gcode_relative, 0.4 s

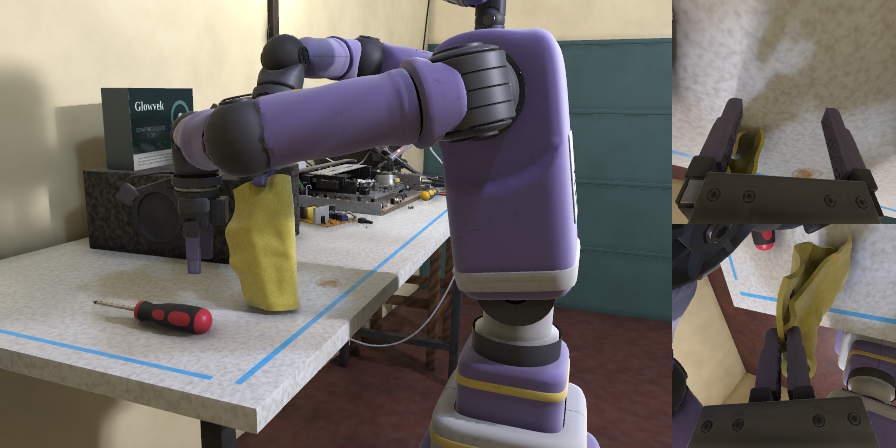R 331 130 181, -3 43 -90, 5 -90 -44, 5. L 440 127 59, 0 0 -100, 38 -93 0, 65. Camera -61 814 298, 38 -90 -22, -92 -39 0

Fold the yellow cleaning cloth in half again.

T1 G91 G1 X-1.2 Y-7.9 Z15.9 A-2.5 B-0.2 C0.4 S4.6
